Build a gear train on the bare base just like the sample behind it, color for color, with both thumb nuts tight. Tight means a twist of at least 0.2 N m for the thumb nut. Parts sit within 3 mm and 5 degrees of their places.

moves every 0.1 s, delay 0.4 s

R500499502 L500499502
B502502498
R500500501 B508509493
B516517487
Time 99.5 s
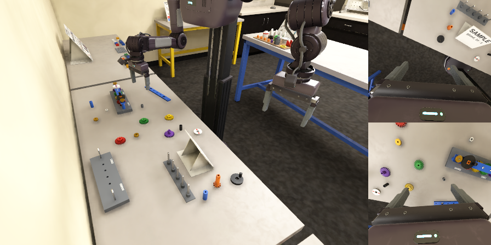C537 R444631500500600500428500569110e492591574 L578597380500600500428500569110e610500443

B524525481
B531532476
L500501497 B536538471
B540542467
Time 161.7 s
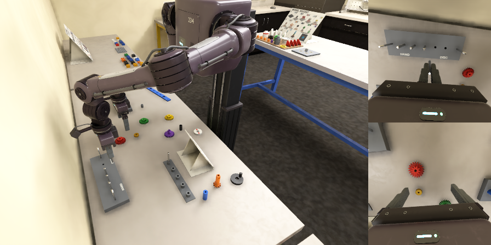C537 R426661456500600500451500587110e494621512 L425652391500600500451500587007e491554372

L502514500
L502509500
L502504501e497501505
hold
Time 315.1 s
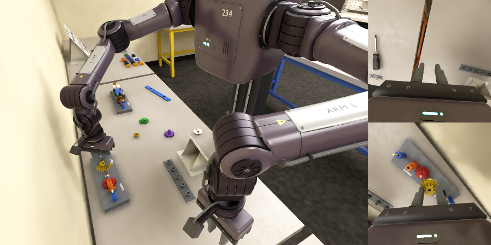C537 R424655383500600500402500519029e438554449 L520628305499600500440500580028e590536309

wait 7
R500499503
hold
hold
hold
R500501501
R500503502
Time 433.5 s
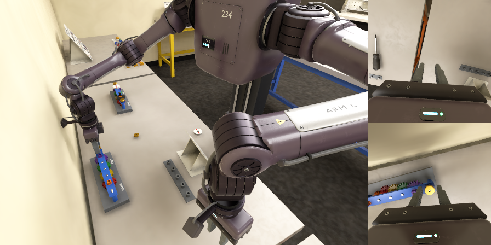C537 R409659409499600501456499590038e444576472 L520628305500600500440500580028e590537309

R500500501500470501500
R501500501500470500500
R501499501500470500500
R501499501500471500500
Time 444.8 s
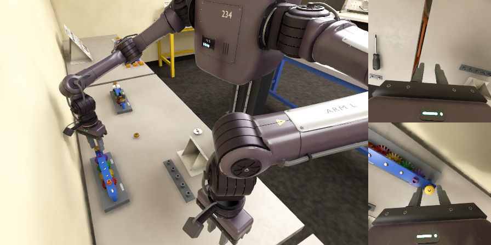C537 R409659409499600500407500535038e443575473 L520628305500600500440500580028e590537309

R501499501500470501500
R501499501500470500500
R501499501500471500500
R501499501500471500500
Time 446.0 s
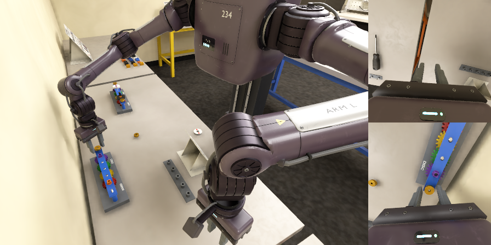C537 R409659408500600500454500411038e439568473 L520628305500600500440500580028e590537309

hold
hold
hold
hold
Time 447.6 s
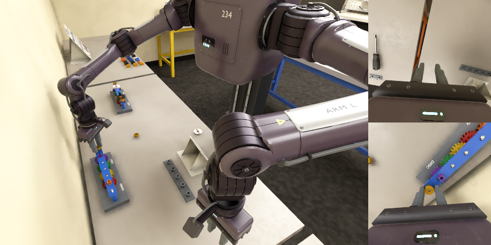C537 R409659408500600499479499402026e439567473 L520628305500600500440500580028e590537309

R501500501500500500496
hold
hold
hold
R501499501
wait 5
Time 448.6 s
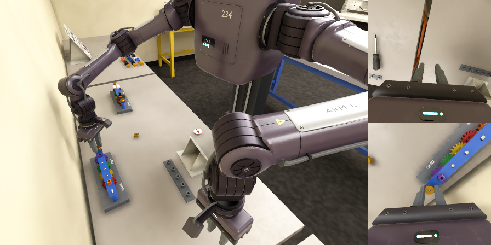C537 R409659409500600500479500402024e439567473 L520628305500600500440500580028e590537309

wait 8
R501499501499509500500
R501499501499525500500
R501499501500535500500
R501499501500538500500
R501499501499539500500
R501499501499539500500
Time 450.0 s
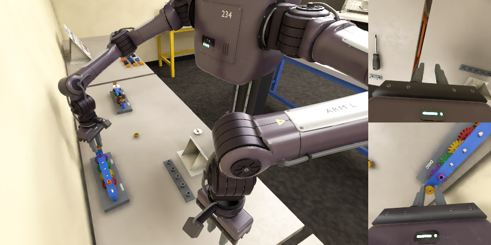C537 R409659409500600499461499408024e439568474 L520628305500600500440500580028e590537309

R501499501500538500500
R501499501500538500500
R501499501499539500500
R501499501499539500500
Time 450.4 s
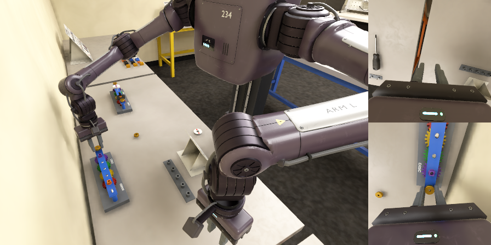C537 R409659409499600499420499439024e440570474 L520628305500600500440500580028e590537309

R501499501500538499500
R501499501500538499500
R501499501500538500500
R501499501500538500500
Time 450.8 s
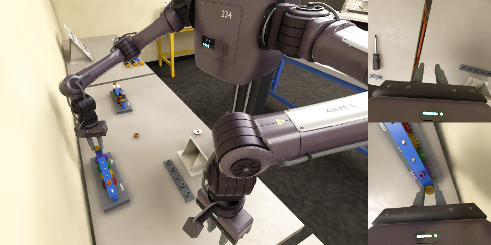C537 R409659409499600499400499502024e442574474 L520628305500600500440500580028e590537309

R501499501499539500500
R501499501499539500500
R501499501500538500500
R501499501500538500500
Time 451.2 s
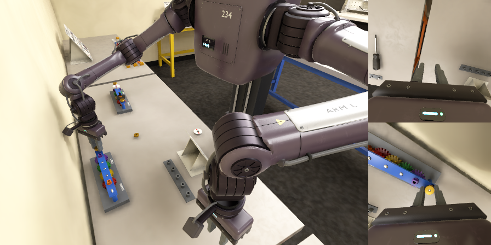C537 R409659409499600500414499551024e444576473 L520628305500600500440500580028e590537309

R501499501500539500500
R501499501499539500500
R501499501499538500500
R501499501500529500500
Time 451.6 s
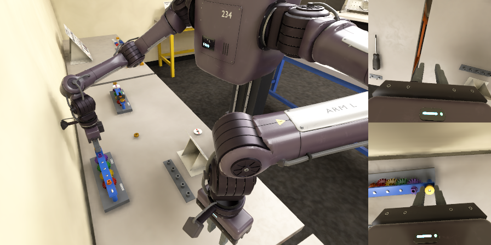C537 R409659409499600500465499594024e446579472 L520628305500600500440500580028e590537309

R501499501500514500500
hold
hold
R501499501500500500515
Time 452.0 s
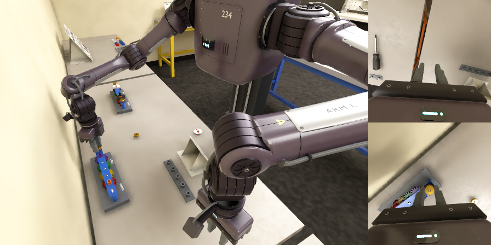C537 R409659409499600500519500598024e448582471 L520628305500600500440500580028e590537309

R501499501500500500514
hold
hold
hold
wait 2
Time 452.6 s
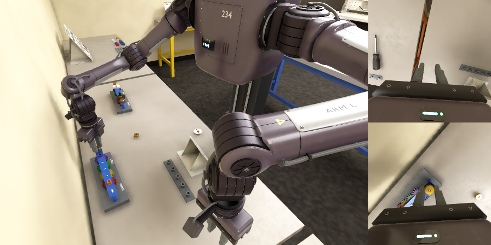C537 R409659409499600500522500598025e448582471 L520628305500600500440500580028e590537309

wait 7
R501499501500493500500
R500499501500481500500
R500499502500473500500
R500499502500470500500
R501499501500470500500
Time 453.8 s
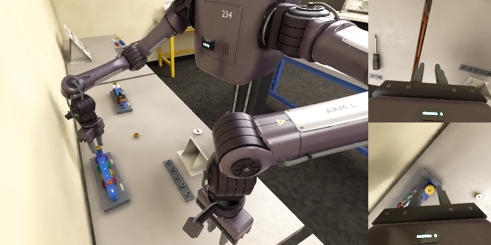C537 R409659409499600501521500598038e448582471 L520628305500600500440500580028e590537309

R501499500500470500500
R501500501499470500500
R500499501499471501500
R500499501500471500500
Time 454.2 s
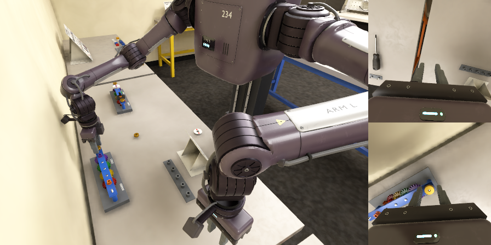C537 R409659409499600500485499599038e447580472 L520628305500600500440500580028e590537309

R501499501500470500500
R501499501500470500500
R501499502500470500500
R501499501500470500500
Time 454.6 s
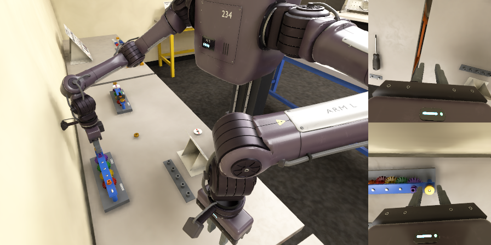C537 R409659409499600499437500578038e445578473 L520628305500600500440500580028e590537309

R501500501500470501500
R501500501500471500500
R500499501500471500500
R500498501500470500500
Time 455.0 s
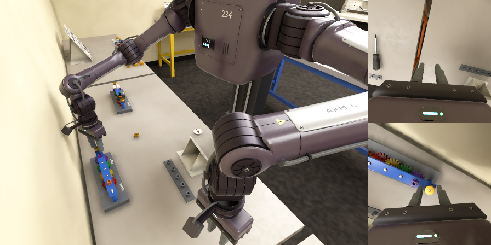C537 R409659409499600499409500541038e444576473 L520628305500600500440500580028e590537309

R501499501500470500500
R501499501500470500500
R501499502500470500500
R501499502500471501500
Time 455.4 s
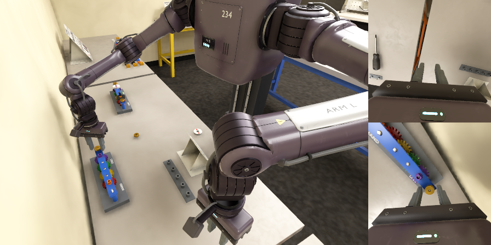C537 R409659409499600499400499496038e442574473 L520628305500600500440500580028e590537309

R501499501499471500500
R500500501500470500500
R500500501500470500500
R501499501500470500500
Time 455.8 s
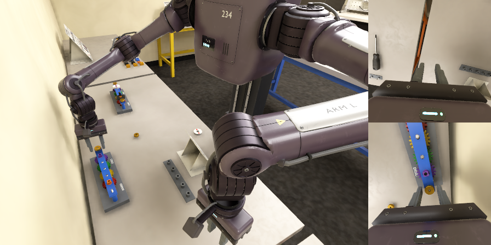C537 R409659409500600499410500456038e441572473 L520628305500600500440500580028e590537309

R501499501500470500500
R501499501500471500500
R501499501500478500500
R501499501499490500500
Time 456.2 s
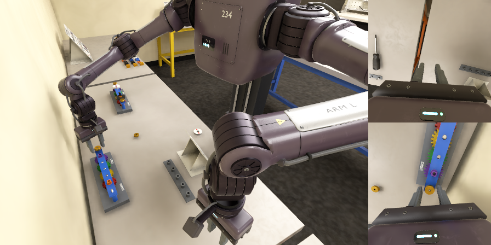C537 R409659409500600499444499417038e440570473 L520628305500600500440500580028e590537309

hold
R501500502500500500500
hold
hold
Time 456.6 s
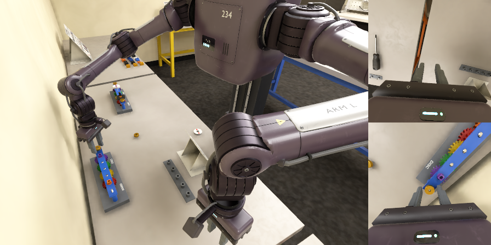C537 R409659408501600499478499402038e439568473 L520628305500600500440500580028e590537309

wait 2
R501499501500500501496
hold
R501499502500500500500
hold
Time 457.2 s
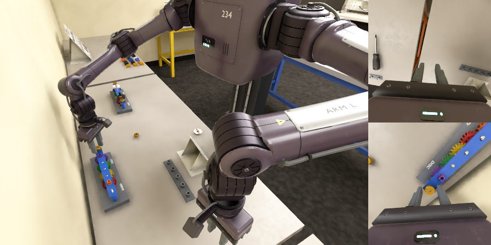C537 R409659409501600499479499402038e439568473 L520628305500600500440500580028e590537309

R500499501500500500496
hold
R501499501500500500496
hold
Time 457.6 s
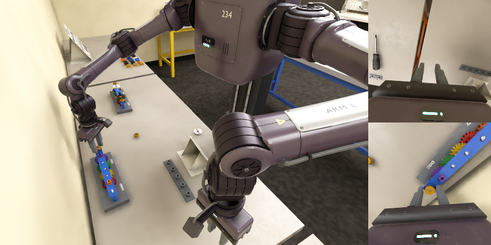C537 R409659409500600499479499402034e439568474 L520628305500600500440500580028e590537309

R501500501500500500496
hold
R501500502500500500496
hold
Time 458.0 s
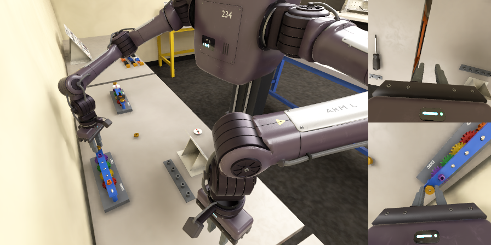C537 R409659409500600499479499402026e439568473 L520628305500600500440500580028e590537309

R501500501500500500496
hold
hold
hold
hold
hold
R500499501
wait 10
R500499501499509500500
R501499501499525500500
R501499501500535500500
R501499501500538500500
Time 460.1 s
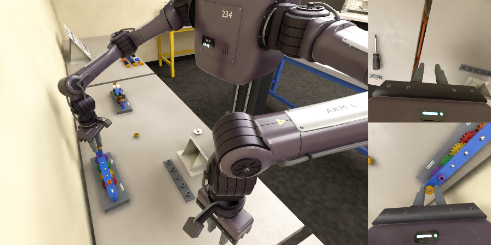C537 R409659409501600499479500402024e439568473 L520628305499600500440500580028e590537309

R501499501500539500500
R501499501500539500500
R501499501500538500500
R501499501500538500500
